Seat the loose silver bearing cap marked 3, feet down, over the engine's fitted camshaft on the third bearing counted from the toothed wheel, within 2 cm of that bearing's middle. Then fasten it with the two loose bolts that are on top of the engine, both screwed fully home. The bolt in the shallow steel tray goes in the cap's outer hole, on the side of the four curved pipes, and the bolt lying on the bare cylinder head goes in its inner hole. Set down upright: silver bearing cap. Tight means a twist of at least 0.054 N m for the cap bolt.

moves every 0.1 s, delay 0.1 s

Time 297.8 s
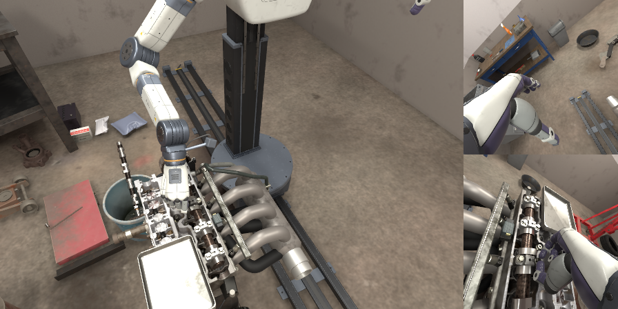C547 R467682369500600500486500401000t517535606i519555608m507543566r491541559l479541554e436623468 L594553376500600500457500590096t515512623i521394624m504394625r487393622l472396602e625554450

R501501501500528500500
hold
Rm500501499r500501498l500501498
hold
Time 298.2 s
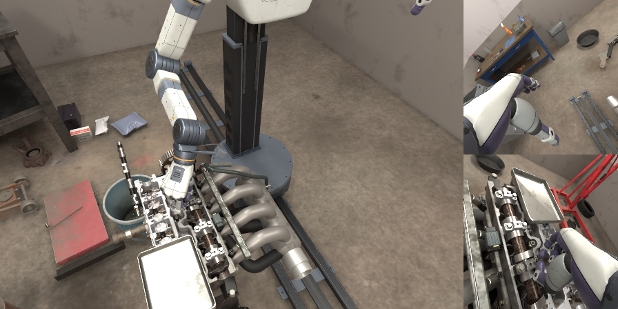C547 R467682369501600500462500407000t517535606i520555608m507544564r490541557l478542552e445629470 L594553376500600500457500590096t515512623i521394624m504394625r487393622l472396602e625554450

Rt501505498i500495497r500500499l500500499
Rt500501500i500499500m500499500r500499501l500499501
R502501499500491501500t500498500i500502500m500499501
R502501498500471500500t500496502i500504500e464476493
R500501498500455500500
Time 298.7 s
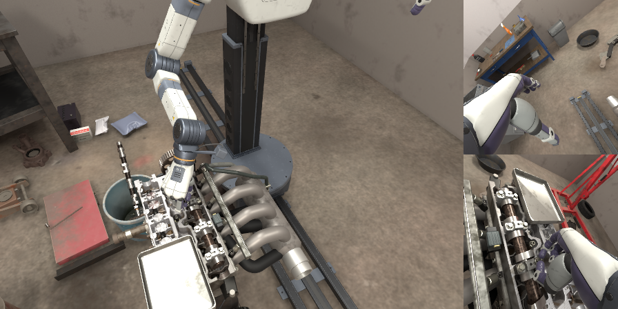C547 R468682369500600500471500404000t517535606i520556608m507543564r490541557l478541552e439625468 L594553376500600500457500590096t515512623i521394624m504394625r487393622l472396602e625554450

R500500499500451500500t500497500i500502500
R501500500500453499500
R500500499500460499500
R499499498499468499500t500501500i499502500m500500503r500500502l501500502
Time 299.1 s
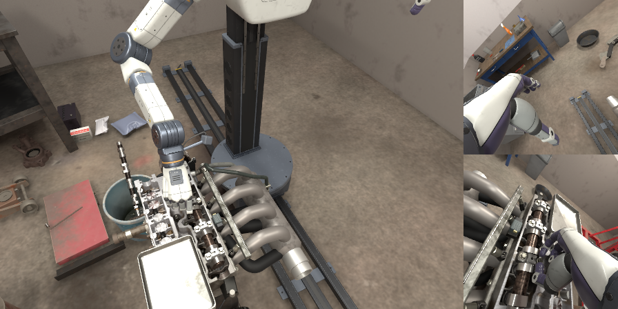C547 R468683369499600501537501407005t517531606i520559608m507543564r490541557l478541552e420603456 L594553376500600500457500590096t515512623i521394624m504394625r487393622l472396602e625554450

R499499499500472499500t500502500m500500506r500500504
R499499499500472499500m500500506r500499504l501498505
R499498498500471499500m500500506r500500505
R501499499500469499500r500500504l500500503
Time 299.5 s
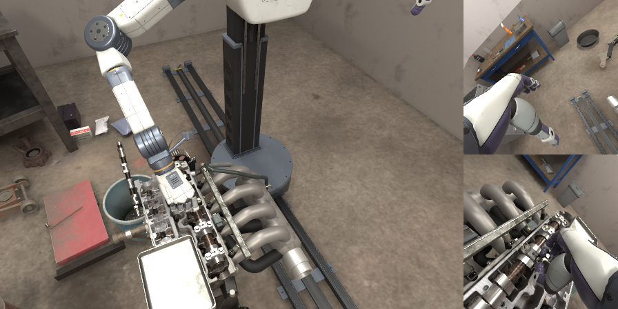C547 R468683369499600501572501430004t517533606i519561608m507543570r490540562l479540556e418594446 L594553376500600500457500590096t515512623i521394624m504394625r487393622l472396602e625554450

R502499499500468499500m500500503l500500502
R502499499499475499500r500500502l500500502
R501500500500488500500
R501500501500497500500
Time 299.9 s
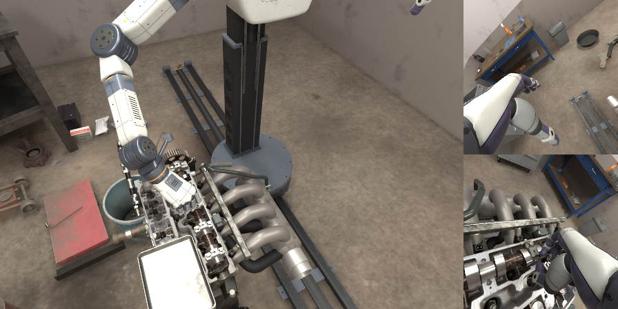C547 R468682368500600500592500461004t517533606i518561608m507543574r490540565l478539559e422599444 L594553376500600500457500590096t515512623i521394624m504394625r487393622l472396602e625554450

Ri499500499
hold
Rt501501500i500498499
Rt501505500i501495500
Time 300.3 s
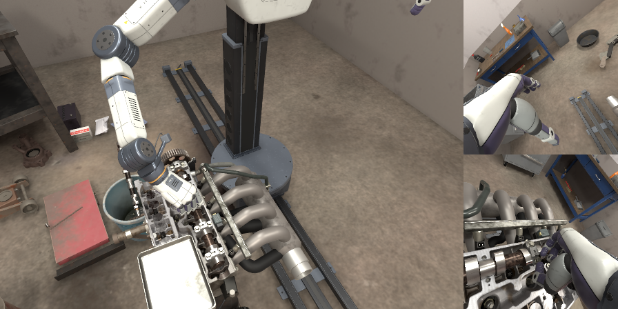C547 R468682368500600500593500462004t517533606i518561608m507543574r490540566l478539559e422599444 L594553376500600500457500590096t515512623i521394624m504394625r487393622l472396602e625554450

hold
Rt500499500i501495500
R500501501500501500500i501494500
R500501501500509501500
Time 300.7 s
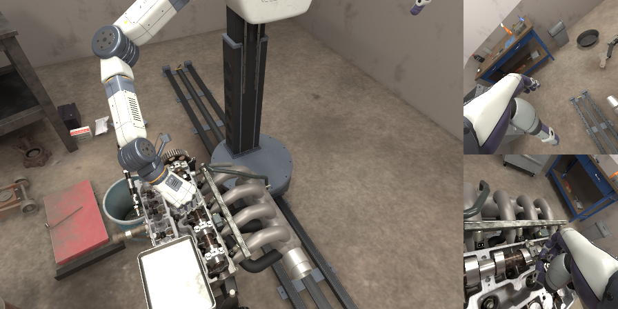C547 R468682368501600500592499462000t517534607i519556609m507543574r490540566l478539559e422599444 L594553376500600500457500590096t515512623i521394624m504394625r487393622l472396602e625554450

R499501502500520501500t500500499i500499499
R498501502500527501500t500504498i500498497m500500499r500500499
R498501502500530500500i501497497m500500497r500500497l501500498
R499500501500530500500i501496498e492493508
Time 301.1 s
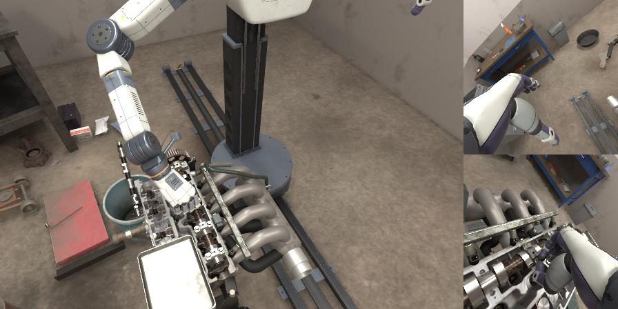C547 R468682368500600501574501433000t517535605i519555608m507543573r490540565l479539559e418593446 L594553376500600500457500590096t515512623i521394624m504394625r487393622l472396602e625554450

R501501501500528500500t501503499i501495498m500500497r500500497l500500497e498512520
R501501502499528499500t501504499m500500497r500500497e505530531
R501501502499530500500t502505498i501494497m500500497l500500498
R501501502500537500500t502506498m500500497r500501498l501501498
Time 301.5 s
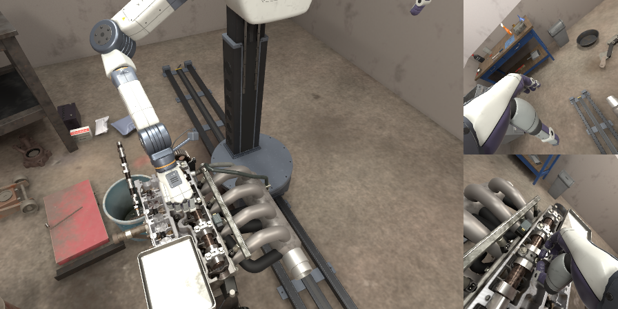C547 R468682368500600501536501407000t517535606i519555608m507543569r490540561l479539555e419603456 L594553376500600500457500590096t515512623i521394624m504394625r487393622l472396602e625554450

R500501501500544500500t502506497i501493496m500500497r500501498l501501498
R500501502499550500500
R501501502499552501500t502507497i501492496m500500497r500501497l500500498
R501501501499537501500
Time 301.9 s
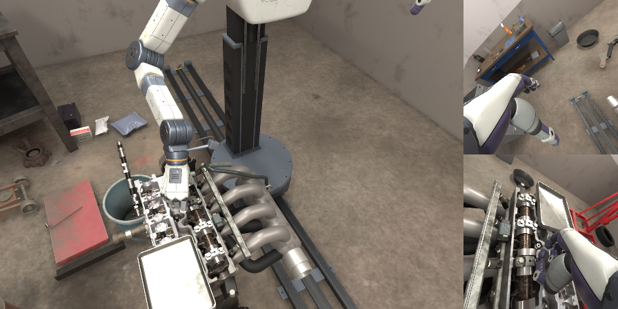C547 R467682369501600500476501403000t517535606i519555608m507543566r490541559l479540554e439625469 L594553376500600500457500590096t515512623i521394624m504394625r487393622l472396602e625554450

R502501500500517501500
Ri501492495m500501499r499501498l500501499
hold
Ri500493496m500501499
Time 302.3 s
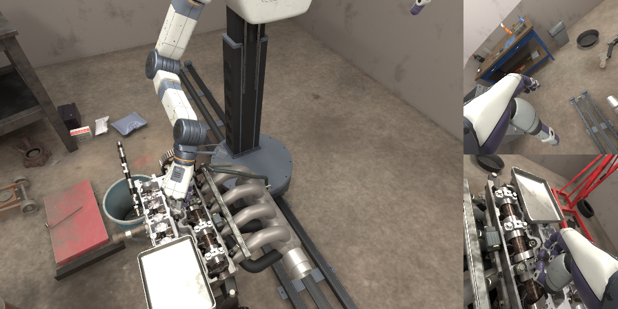C547 R467682369500600501462501408000t517535606i520555608m507544564r490542556l478541552e445629469 L594553376500600500457500590096t515512623i521394624m504394625r487393622l472396602e625554450

R502501500499499500500t501503499i500497499r501500500
R502501499499498500500t500499500i500501500m500499501r501499501l500499501
R501501499500482500500t500497500i500503500m500499501
R501501498500461500500t500496501i500504500
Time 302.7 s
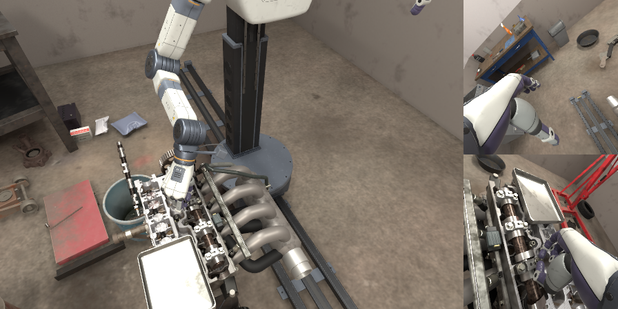C547 R468682369500600501471501404001t517534606i520556608m507544564r491541557l478540552e442627469 L594553376500600500457500590096t515512623i521394624m504394625r487393622l472396602e625554450

R500500498499451500500t500497500
R501499499499452499500t500500501
R501499499500456499500t500501500
R500498499500464499500i499502500m500500503r500499502l501500502
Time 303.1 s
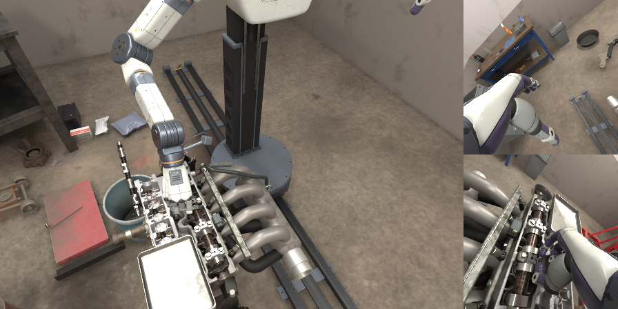C547 R468683369499600501537501407004t517533606i520559608m507543564r491541557l478540553e421606458 L594553376500600500457500590096t515512623i521394624m504394625r487393622l472396602e625554450

R500498498500470499500m500500506l500500502
R499499499500472499500
R498499498499472499500m500500505r499500502l500500502
R499500499499470499500
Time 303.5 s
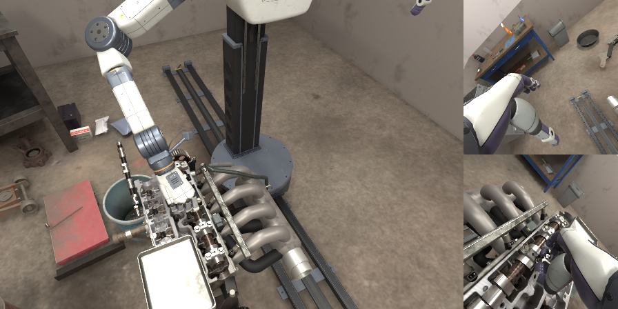C547 R468683368499600500571501430004t517533606i519561608m507543570r491540560l478540555e417594447 L594553376500600500457500590096t515512623i521394624m504394625r487393622l472396602e625554450

R502499500500468499500m500500503r499501504
R502499499500470500500r500500504l500500502
R502499500500482500500r500501503
R501500501i500499499r500500502l500500502
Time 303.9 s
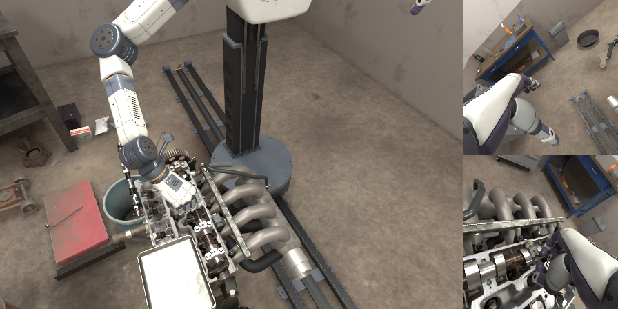C547 R468682368500600500592500461004t517533606i518561608m507543573r490541564l478540557e422599444 L594553376500600500457500590096t515512623i521394624m504394625r487393622l472396602e625554450

R500500501500499500500r500500502
hold
Ri500500499l501499501
R501500501t500505501i500495500m500500501l501499501
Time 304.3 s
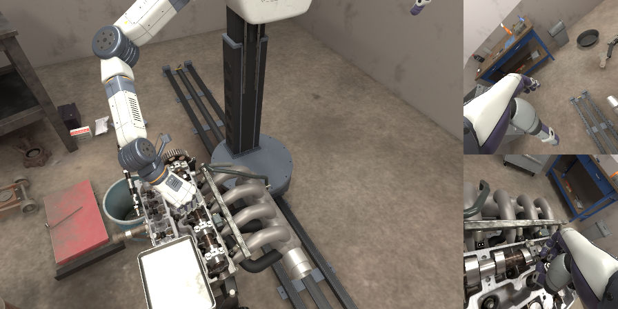C547 R468682368500600500593500462004t517533606i518561608m507543573r490541566l478540559e422599444 L594553376500600500457500590096t515512623i521394624m504394625r487393622l472396602e625554450

Rl501499501
Ri501495500
R500501501500501500500t501498499i501494499
R500501501500504500500i501494499
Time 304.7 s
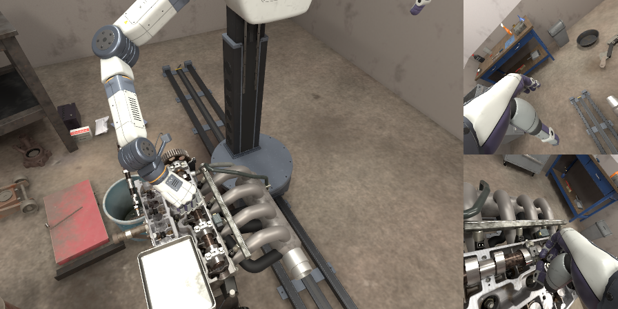C547 R468682368500600500592500462000t517535607i519556609m507543574r490541566l479539559e422599444 L594553376500600500457500590096t515512623i521394624m504394625r487393622l472396602e625554450

R500501501500514500500t501499499i500499499
R498501502500525501500t501503498i501497497m500500499r500500499l500500499
R498501502500530501500t501504498m500500497r500500497l500500498
R499501502500530500500i501496498l500500497e490488506
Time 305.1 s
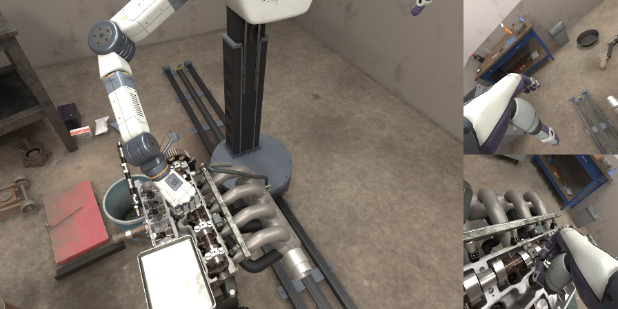C547 R468682368499600501578501437000t518535605i519555608m507543573r490541565l479539559e418594446 L594553376500600500457500590096t515512623i521394624m504394625r487393622l472396602e625554450

R501501502500529499500t500503499m500500497r500500497e495504515
R501501501499528499500t500504499i500494498m500500497r500500497l501501498e503524527
R501501501499529500500t501505498i501494497m500500497l501501498
R500501501500534500500t502506498i501494497m500500497r500500497l501501498
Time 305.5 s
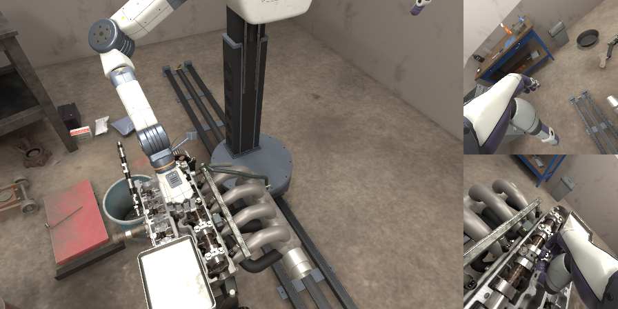C547 R468682368500600500541500409000t516535606i519555608m507543569r490541561l479540555e419601455 L594553376500600500457500590096t515512623i521394624m504394625r487393622l472396602e625554450

R500501501500542500500i501493496m500500497l500500498
R500501502499548501500t502507497m500500497r500501497l500500498
R500501502499552501500
R501501502500545501500i502492496m500501498r500501498l500501498
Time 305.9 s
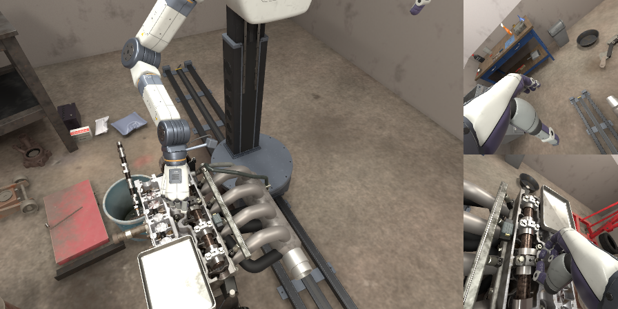C547 R467682369500600500484500401000t517535606i519555608m507543565r490541558l479540553e437623468 L594553376500600500457500590096t515512623i521394624m504394625r487393622l472396602e625554450

R501501501500525500500
Rm500501498r500501498
hold
hold
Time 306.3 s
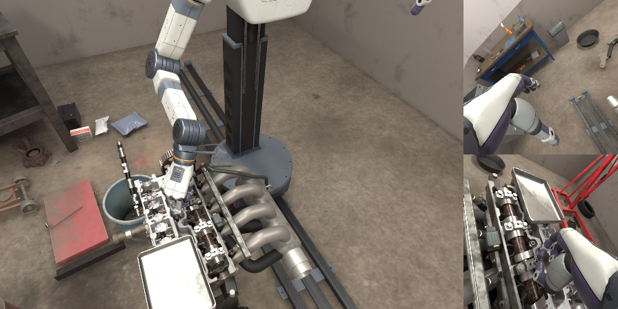C547 R467682369501600500463501407000t517535606i520555608m507545563r490542556l478541551e445629469 L594553376500600500457500590096t515512623i521394624m504394625r487393622l472396602e625554450

Rt501504498i500495497
R502501499500496501500t500501500i500499500m500500501r500500501
R502501499500478500500t500498500i500502500
R502501499499459500500t500496501i500504500
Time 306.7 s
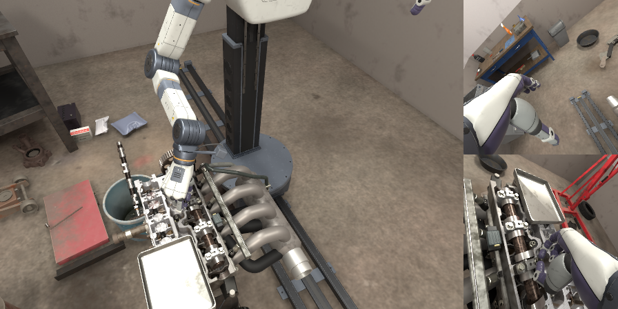C547 R468682369500600501474501403000t517535606i520555608m507545564r490542557l478541551e441626469 L594553376500600500457500590096t515512623i521394624m504394625r487393622l472396602e625554450

R500501499499451500500
R501500499500452499500t500498500
R500500499500458499500
R499498498499466499500t500501500i499502500m500499502r500499502l500499502
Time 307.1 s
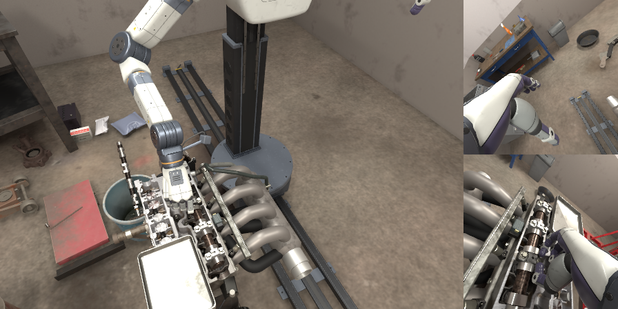C547 R468683369499600501540501408005t517532606i520559608m507545564r490542557l478541551e421605457 L594553376500600500457500590096t515512623i521394624m504394625r487393622l472396602e625554450

R499498498499470499500m500499505r500500503l501498503
R499499499500471499500m500499507r500499504l500499505
R498499499500471500500t501501500i499501500m499500506
R500499499500470499500m499500505l500500502
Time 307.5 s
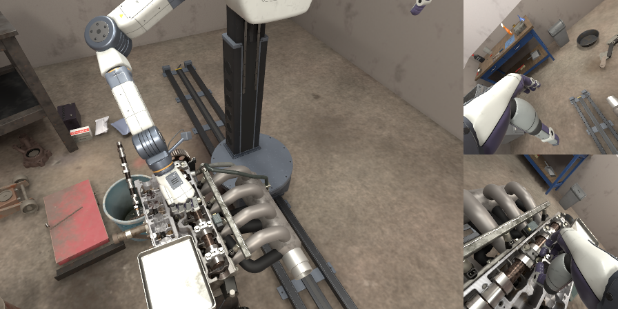C547 R468683369499600501574501432004t517533606i519561608m507543571r490541561l478540556e417594446 L594553376500600500457500590096t515512623i521394624m504394625r487393622l472396602e625554450

R501499499500468499500r500500502l500500502
R502499499500473499500m500500502
R502500500500485500500r500500502
R501500501i500499499r499500502l501500501
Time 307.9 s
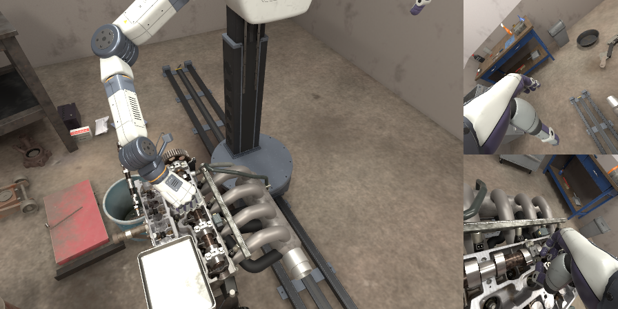C547 R468682368500600500592500462004t518533606i518561608m506543574r490541563l478540558e422599443 L594553376500600500457500590096t515512623i521394624m504394625r487393622l472396602e625554450

Rl501500501
Rr500500502
Rt500504500i501495500r500499502l500500501
hold
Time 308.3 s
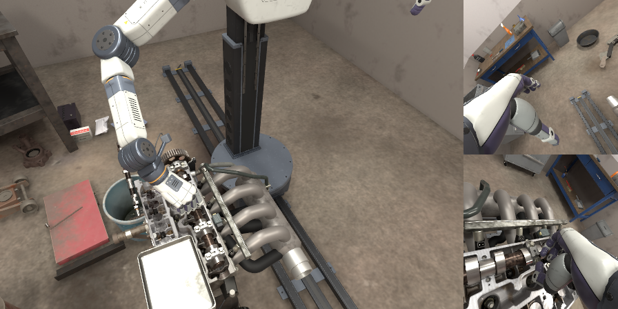C547 R468682368500600500593500462003t518534606i518561608m506543574r490541566l479539559e422599443 L594553376500600500457500590096t515512623i521394624m504394625r487393622l472396602e625554450

R500500501500501500500i501494500
Rt500498500i501494499
R500501501500506500500i501494499
R500502501500518501500t500500499i500498498
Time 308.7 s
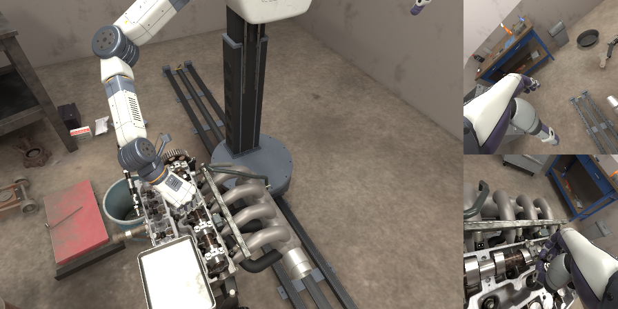C547 R468682368501600500591500459000t517534607i519555609m506543574r490540566l478539560e422598444 L594553376500600500457500590096t515512623i521394624m504394625r487393622l472396602e625554450

R498501502500527501500t500504498i500497497m500500498r500501498l501500498
R498501502499531500500t501504498m500500497r500500497
R500501502499531500500t501504498i501496498m500500497l500500497e491493510
R501501502500529500500i501495498m500500497r500500497e498513521
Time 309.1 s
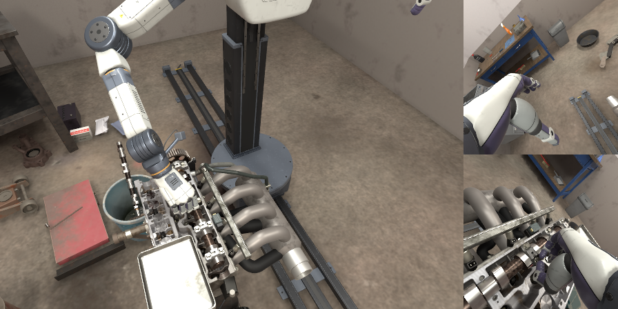C547 R468682368499600500568501426000t517535606i519555607m506543571r490540564l479539557e417593447 L594553376500600500457500590096t515512623i521394624m504394625r487393622l472396602e625554450

R502501502500528499500t501505498m500500497r500500497l500500498e506531532
R501501502499530500500i501494498m500500497r500500497l501501498
R501501502499537500500t502506497i501494497m500500497r500501497l501501498
R501501502499544500500
